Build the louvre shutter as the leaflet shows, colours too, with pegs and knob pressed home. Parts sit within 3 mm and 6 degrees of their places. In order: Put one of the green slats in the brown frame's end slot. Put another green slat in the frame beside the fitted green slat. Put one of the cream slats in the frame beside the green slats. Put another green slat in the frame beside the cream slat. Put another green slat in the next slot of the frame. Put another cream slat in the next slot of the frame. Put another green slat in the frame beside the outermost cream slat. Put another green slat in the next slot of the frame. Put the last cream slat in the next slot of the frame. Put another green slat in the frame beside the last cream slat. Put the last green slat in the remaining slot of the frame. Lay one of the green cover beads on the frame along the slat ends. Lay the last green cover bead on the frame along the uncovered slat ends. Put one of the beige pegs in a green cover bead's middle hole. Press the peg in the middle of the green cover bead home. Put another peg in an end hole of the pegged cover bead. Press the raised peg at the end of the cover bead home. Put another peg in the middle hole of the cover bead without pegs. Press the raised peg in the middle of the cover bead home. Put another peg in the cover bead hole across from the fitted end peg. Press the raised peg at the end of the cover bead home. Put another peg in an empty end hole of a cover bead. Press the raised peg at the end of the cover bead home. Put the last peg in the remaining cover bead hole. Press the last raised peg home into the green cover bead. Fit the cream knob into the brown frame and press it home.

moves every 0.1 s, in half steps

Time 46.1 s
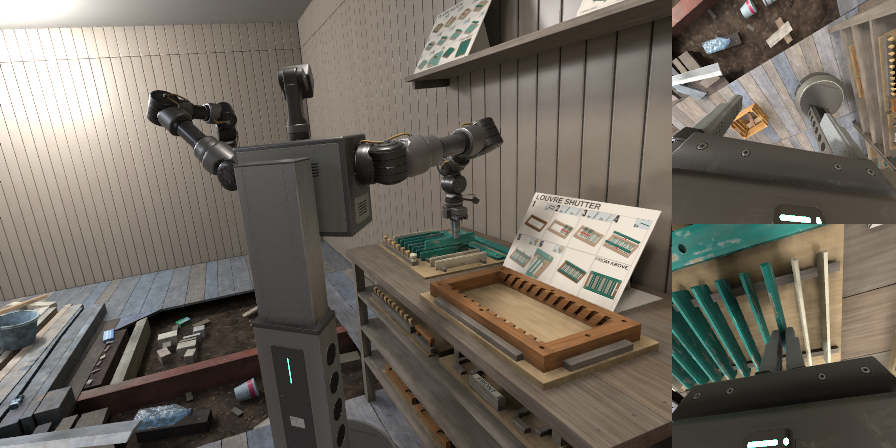C514 R604615616500600501525501403007e612518564 L384544653500600500592500460110e346465603

R512482425504500502500
R516494401506500503500
R518500385510500503500
R516500381510500503500
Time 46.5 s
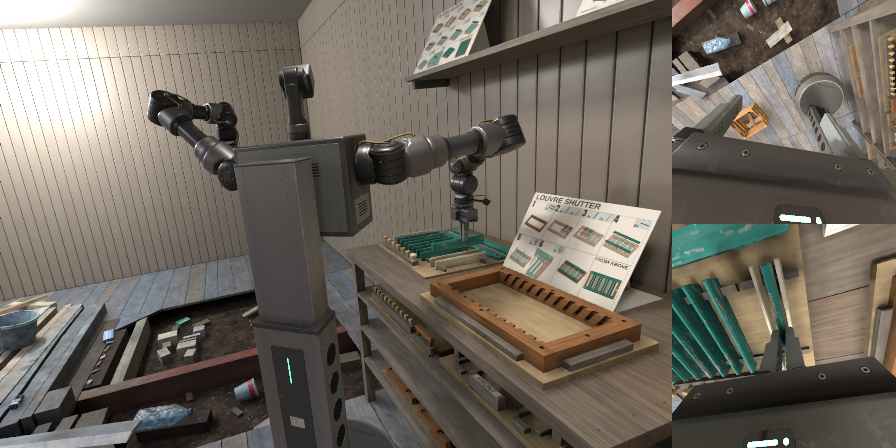C514 R607614597499600506525506403007e621517544 L384544653500600500592500460110e346465603

R516500381508500503500
R518498381508498503500
R520500383510498503500
R524500382512498503500
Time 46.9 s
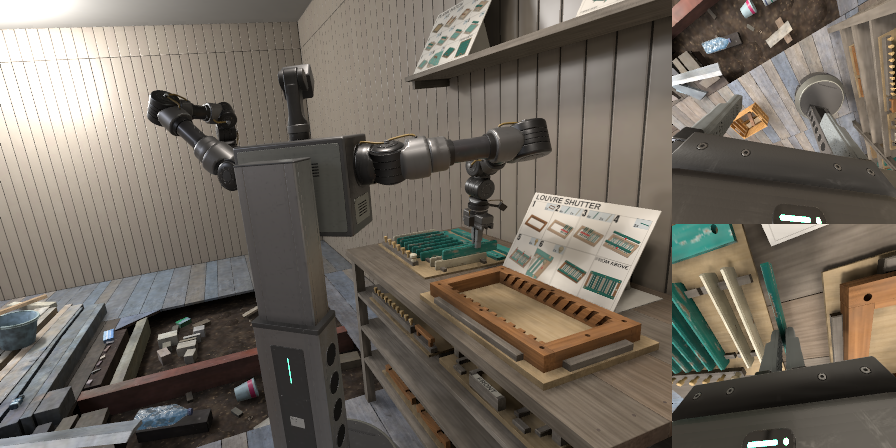C514 R611614575497599512526513404007e625521515 L384544653500600500592500460110e346465603

R524500382512500505500
R526498384512500505500
R526498384514500505500
R525498386514498503500
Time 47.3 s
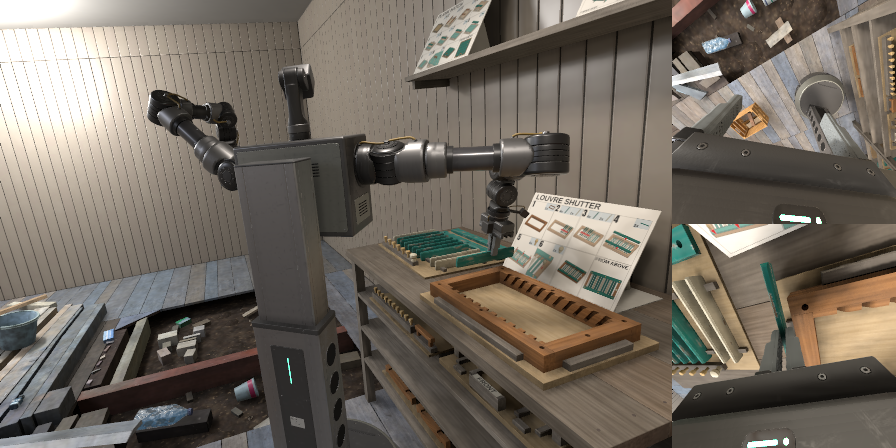C514 R616614552493598521525522406007e619528483 L384544653500600500592500460110e346465603

R522500384514498503500
R520500383514498503500
R516500383514500503500
R516500385514500503500
